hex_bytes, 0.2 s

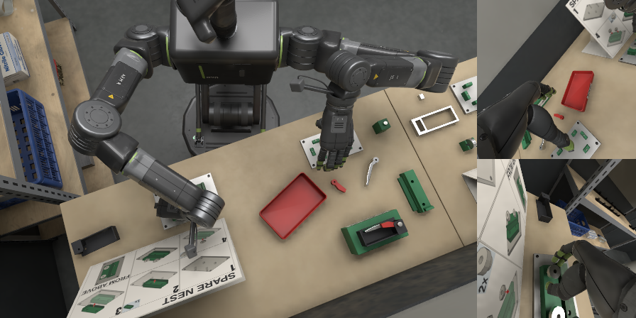R -181 953 65, 0 100 0, -98 0 18, 42, tips 15 18 124, 24 75 126, 6 75 126, -10 40 66, -21 39 59. L 212 806 230, 0 100 0, 0 0 100, 96, tips 15 12 123, 21 -106 124, 4 -106 125, -13 -107 122, -28 -104 102. Base. Camera 1009, 0 97 23, 100 0 0

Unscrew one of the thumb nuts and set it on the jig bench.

8008008007FD80080897A7FF80C8008007D97F38007E57F3800800800800800800800800800800800800000800800800800800800800800800800800800800800800800800800
